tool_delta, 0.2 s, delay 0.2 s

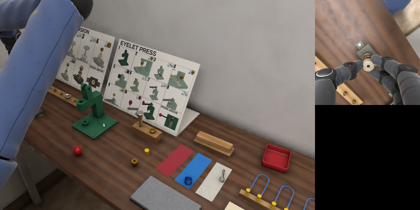R -550 668 1001, 0 100 0, -98 0 -19, 13, tips 0 -20 176, 15 16 179, -15 15 178. Base. Camera 763, 0 58 81, 100 0 0

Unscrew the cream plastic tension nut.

R498500498500500405487t500509497i500488495m500492497 B500500500
